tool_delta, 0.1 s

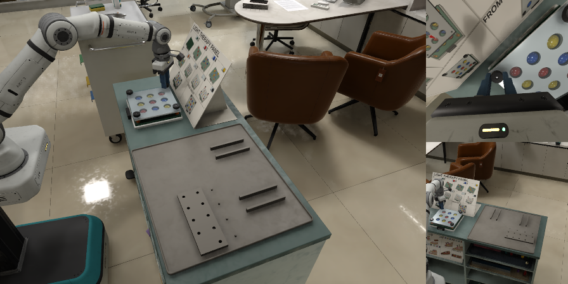R -201 710 1184, 1 100 0, -31 0 -95, 25. Base. Camera 781, 1 66 75, 100 -1 0

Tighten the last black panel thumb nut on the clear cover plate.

R498500500500500555475
